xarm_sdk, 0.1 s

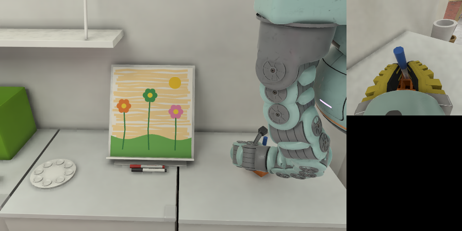R 142 -320 105, -62 -67 -40, -73 68 -1, 13. Camera 461 531 723, 2 -87 -49, -100 -3 0
arm.set_servo_cartesian([141.6, -319.5, 104.8, -178.7, -66.1, -134.0])
arm.set_gripper_position(125)

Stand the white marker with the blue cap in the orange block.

arm.set_servo_cartesian([141.7, -319.6, 101.5, -178.4, -66.0, -134.3])
arm.set_gripper_position(104)
